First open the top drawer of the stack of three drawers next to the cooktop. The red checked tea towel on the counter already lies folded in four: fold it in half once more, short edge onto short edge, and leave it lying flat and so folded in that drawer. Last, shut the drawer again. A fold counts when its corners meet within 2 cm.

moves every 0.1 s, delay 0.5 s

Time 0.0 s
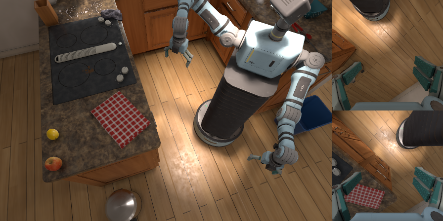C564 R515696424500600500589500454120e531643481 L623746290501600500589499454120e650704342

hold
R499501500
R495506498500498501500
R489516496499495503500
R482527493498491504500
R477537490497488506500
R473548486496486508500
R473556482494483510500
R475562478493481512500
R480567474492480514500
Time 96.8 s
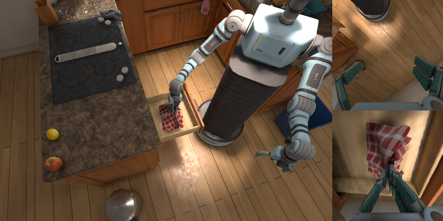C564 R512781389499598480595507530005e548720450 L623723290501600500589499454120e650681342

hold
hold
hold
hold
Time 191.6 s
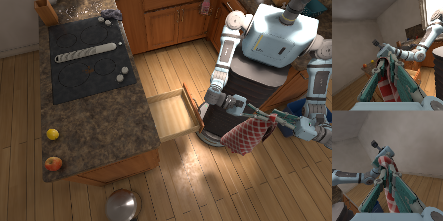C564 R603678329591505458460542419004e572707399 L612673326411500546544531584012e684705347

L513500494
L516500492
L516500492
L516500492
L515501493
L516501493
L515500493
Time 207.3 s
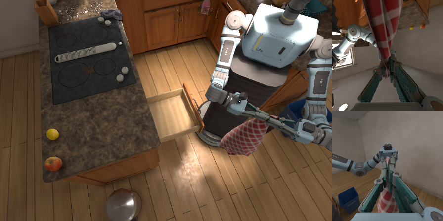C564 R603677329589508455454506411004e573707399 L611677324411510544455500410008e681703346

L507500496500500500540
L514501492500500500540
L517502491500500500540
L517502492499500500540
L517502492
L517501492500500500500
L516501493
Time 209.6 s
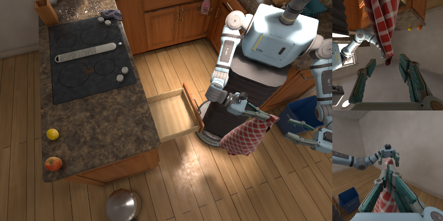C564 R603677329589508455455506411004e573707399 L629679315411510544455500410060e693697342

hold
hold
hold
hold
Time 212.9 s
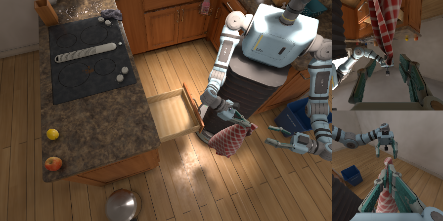C564 R595706332582542460455505411004e570710403 L624710319410518539460500408060e692709353

R493521503503500507500 L497523503499499498500
R493521503503500508500 L497522503499499498500
R493521502504499508500 L497522503499498497500
R494520502504499507500 L497522503
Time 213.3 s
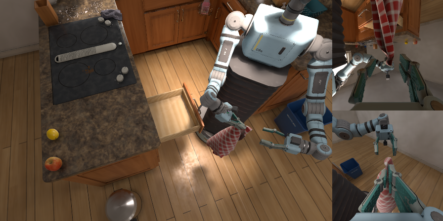C564 R593714333577552463454504411004e571710403 L622719320410521538461500408060e691712355

R494519502503500507500 L497522503499499498500
R494520503503500508500 L497522503499499498500
R494519503503500507500 L497521503499499498500
R497512502502500505500 L498514502499499498500
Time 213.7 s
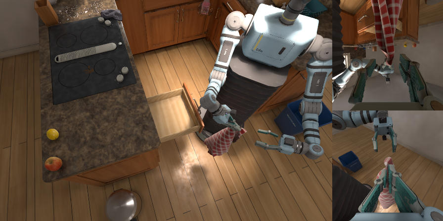C564 R590724334571561466454504411004e572711404 L621729322410523536462500407060e689715358

hold
R500500500 L500500500
hold
hold
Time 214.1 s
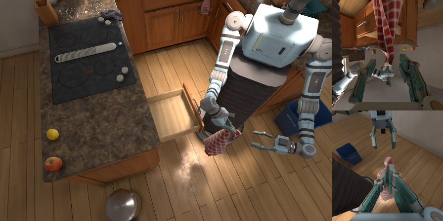C564 R587732335565570470454504411004e573712404 L620738323410526535464500407060e687716360

hold
hold
hold
hold
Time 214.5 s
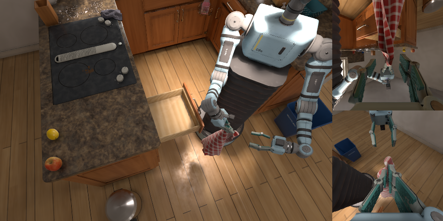C564 R586736335562573471454504411004e574712404 L619742323410527534465500406060e686717360

hold
hold
hold
hold
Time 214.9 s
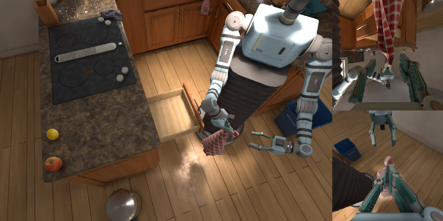C564 R586736335562573471454504411004e574712404 L619742323410527534465500406060e686717360

hold
hold
hold
hold
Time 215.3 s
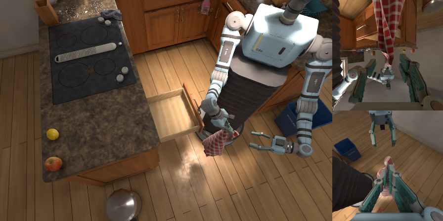C564 R586736335562573471454504411004e574712404 L619742323410527534465500406060e686717360

hold
hold
hold
hold
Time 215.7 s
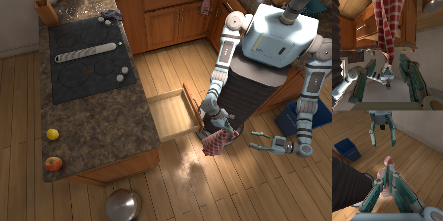C564 R586736335562573471454504411004e574712404 L619742323410527534465500406060e686717360

hold
hold
hold
hold
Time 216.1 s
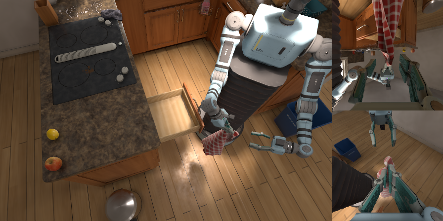C564 R586736335562573471454504411004e574712404 L619742323410527534465500406060e686717360

hold
hold
hold
hold
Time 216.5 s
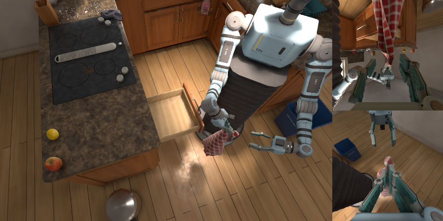C564 R586736335562573471454504411004e574712404 L619742323410527534465500406060e686717360

hold
hold
hold
hold
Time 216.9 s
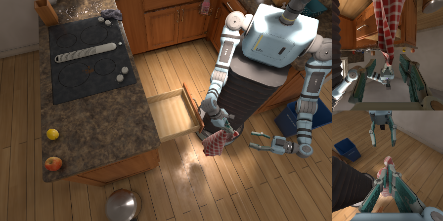C564 R586736335562573471454504411004e574712404 L619742323410527534465500406060e686717360

hold
hold
hold
hold
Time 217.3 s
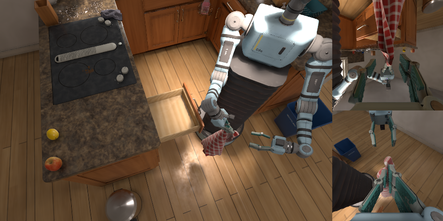C564 R586736335562573471454504411004e574712404 L619742323410527534465500406060e686717360

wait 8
R501492500499500498500 L502499499500500500540
R502484500498500496500 L504499499
R503480501498500495500 L505499499499500499500
R503481501498500495500 L504499499
R503481500498500495500 L504498498
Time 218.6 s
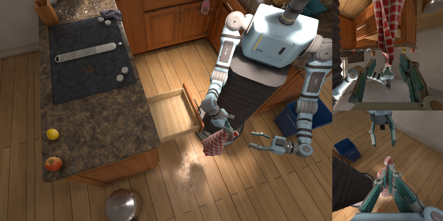C564 R586736335562573471454504411004e574712404 L619742323410527534465500406060e686717360

R503482500498500495500 L504497498500501499500
R503482500498500495500 L504498499
R503482499498500495500 L504498499
R503482500498500495500 L504498499
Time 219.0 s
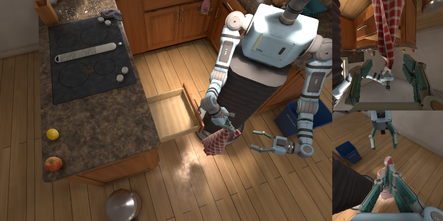C564 R587730335565570469454504411004e573711404 L620742323410528533465499406086e687717360

R503481501498500495500 L505498499500500499500
R503481502498500495500 L505498499
R503481501497500495500 L504498499499500499500
R503481500497500495500 L504498498
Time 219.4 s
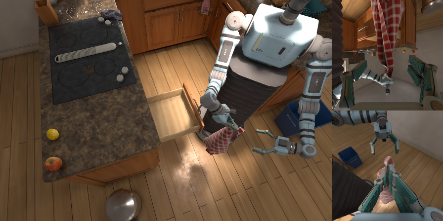C564 R588722335569564467454504411004e571711403 L622741322411529534464499407100e688716359

R502481500498500495500 L504499498
R502482500498500495500 L504499499500501499500
R502482501498500494500 L504498499
R502481501498500495500 L505498499
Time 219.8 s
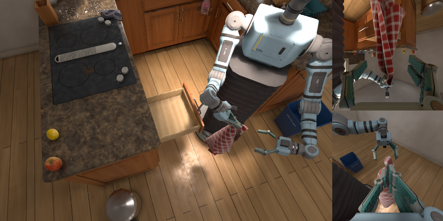C564 R589715335573559465454504411004e570710403 L624740321411530534464500407100e690715359

R502481500498500495500 L505498499
R503482500497500495500 L504499499499500499500
R503483500497500495500 L504499499
R503482500498500495500 L504498499
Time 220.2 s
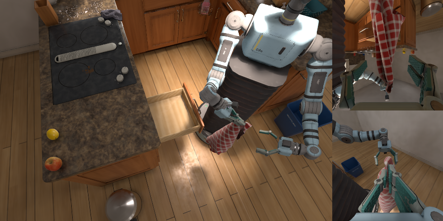C564 R591706335577551462454504411004e568708402 L626739321412532534463500407100e691715358

R503481501498500495500 L504498499500501499500
R503480501497500495500 L504498499
R503480501497500495500 L504499499
R503481501498500494500 L504498499
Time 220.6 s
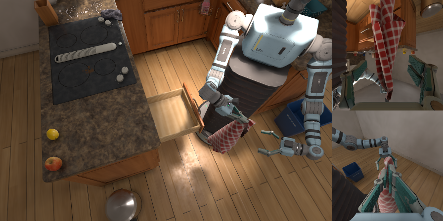C564 R591699335580546461454505411004e567707402 L628739320412533534463499407100e692714358

R502481500498501494500 L504498499500500499500
R502481500497500495500 L505499499
R502481500497500495500 L505499499499500499500
R502481500498500495500 L504499499
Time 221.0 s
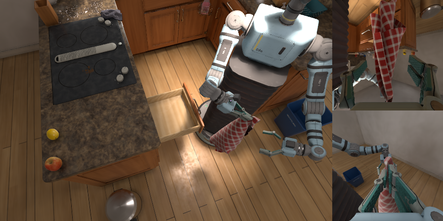C564 R592691336583539459454505411004e566706401 L629738319413534535463499407100e693713357

R502481500498500495500 L504499499
R503481500497500495500 L505499499500501499500
R503482501497501495500 L505498499
R503481501497501495500 L504498498
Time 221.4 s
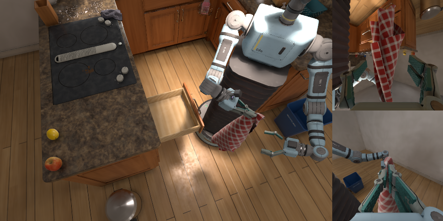C564 R593683336585531458454505411004e565705400 L631738319413535535463500407100e694713357

R503481500498500495500 L504498498
R503481500498500495500 L504498498499500499500
R503482500497500495500 L503499499
R502489500 L502499499
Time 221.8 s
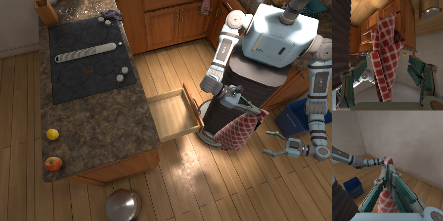C564 R595674335587523456454505411004e564703399 L634737318414536535462499407100e695712356

hold
R500499500500500499500
hold
R500500501
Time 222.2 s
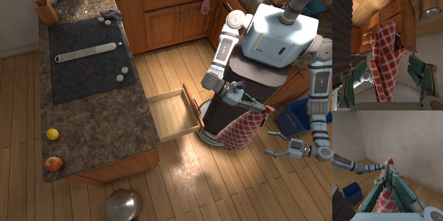C564 R596666336588516455454506411004e563701397 L635736317414537535462499408100e696711355

L500500501
hold
hold
hold
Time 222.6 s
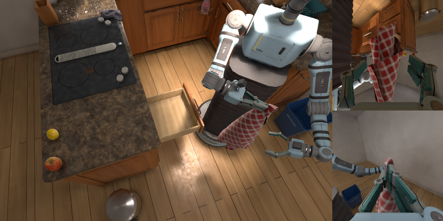C564 R596664335588514455454505411004e563701397 L636736317414537535462499408100e696711355

hold
hold
hold
hold
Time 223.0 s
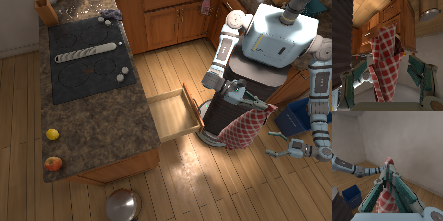C564 R596664335588513455454506411004e563701397 L636736317414537535462499408100e696711355

hold
hold
hold
hold
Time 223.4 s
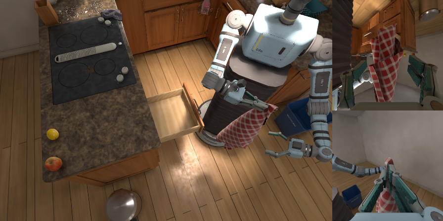C564 R596664335588513455454506411004e563701397 L636736317414537535462499408100e696711355

hold
hold
hold
hold
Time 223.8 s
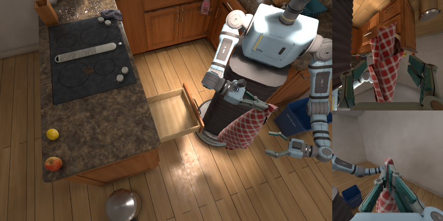C564 R596664335588513455454506411004e563701397 L636736317414537535462499408100e696711355

hold
hold
hold
hold
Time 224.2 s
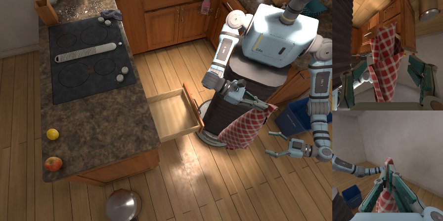C564 R596664335588513455454506411004e563701397 L636736317414537535462499408100e696711355

R501508501500499499500 L499490501501502501460
R502516502499498499500 L498480502502503502460
R502519502499497499500 L498476502502504502460
R502518502500497499500 L498477502501504503460
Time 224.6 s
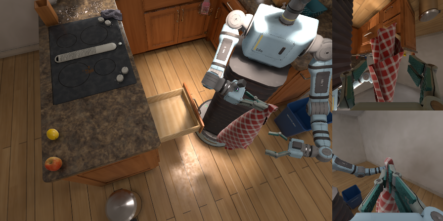C564 R596664335588513455454506411004e563701397 L636736317414537535462499408100e696711355

R502519502500497499500 L497476502501504503500
R502519502499497499500 L497477502502504503500
R502517502499497499500 L498478502502504504500
R502517503500497499500 L498477502502504504500
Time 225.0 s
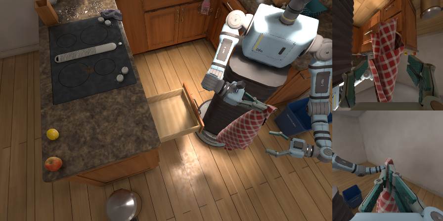C564 R597667336589512456455505411004e564703399 L635732317414536537460500408090e696710354

R502518503500497499500 L498476502502504503500
R502518502500497499500 L499476503502504503500
R502517501500497499500 L499477503502504503500
R503517502500497499500 L498477503502504503500
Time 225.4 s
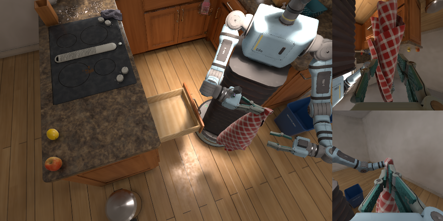C564 R597676336591510460459505409004e566707401 L634723318415532543455500411050e695708352

R502517502500498499500 L498476503502504503500
R502518502500498499500 L498475503502504504500
R502518502499497500500 L498476503502504504500
R502518502499497500500 L498477502502504503500
